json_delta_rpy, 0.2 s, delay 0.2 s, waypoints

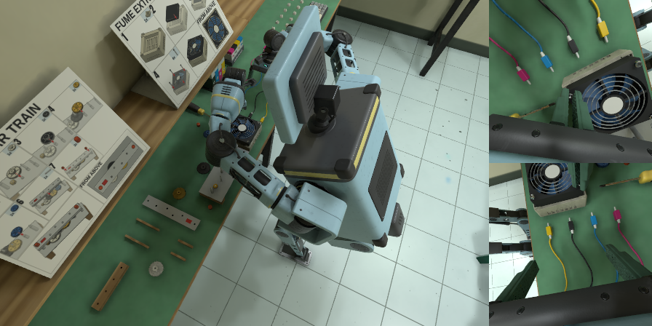R 451 -264 904, 1 50 -86, 100 0 1, 110. L 499 -114 879, 0 0 -100, -75 66 0, 8. Base. Camera 119 595 1892, 21 -43 -88, -90 -43 0

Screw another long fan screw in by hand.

{"right": {"position": {"x": -0.3, "y": 0.8, "z": 0.2}, "rotation": {"roll": 0.0, "pitch": 0.1, "yaw": -0.1}}, "left": {"position": {"x": 0.0, "y": 0.0, "z": -0.6}, "rotation": {"roll": 0.3, "pitch": -0.4, "yaw": -49.1}, "grip": 0.05}, "base": {"forward": 0.0, "left": -0.1, "turn_left": 0.0}}
